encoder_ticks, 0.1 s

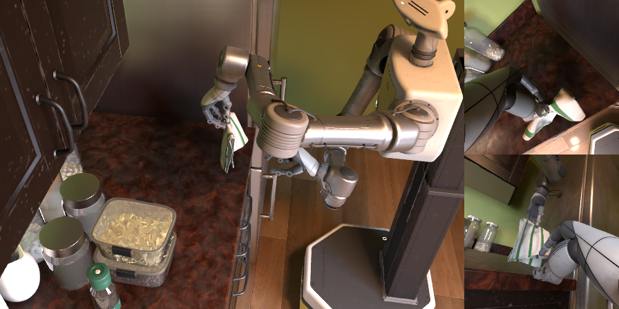R joints 23 -5 -80 92 -81 -102 98, 448 125 962, 90 -4 -43, 38 -37 85, 15, tips 15 29 134, 16 73 136, 7 47 80, -11 43 71. L joints 98 53 -83 113 88 -78 81, 606 86 1091, -37 0 -93, -93 1 37, 0, tips 17 -44 134, 27 -57 136, 4 -54 135, -11 -51 131. Torso joints 732. Camera 415 1296 2099, 10 -72 -69, -99 -14 1
2305,1990,1138,3089,1122,883,3163,15,15,29,134,16,73,136,7,47,80,-11,43,71,3160,2648,1103,3331,3053,1158,2968,0,17,-44,134,27,-57,136,4,-54,135,-11,-51,131,732

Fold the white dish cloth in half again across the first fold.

2305,1990,1138,3089,1122,883,3163,15,15,29,134,16,73,136,7,46,80,-11,43,71,3161,2647,1103,3331,3053,1157,2968,0,23,-89,107,18,-30,122,5,-41,128,-11,-51,131,732
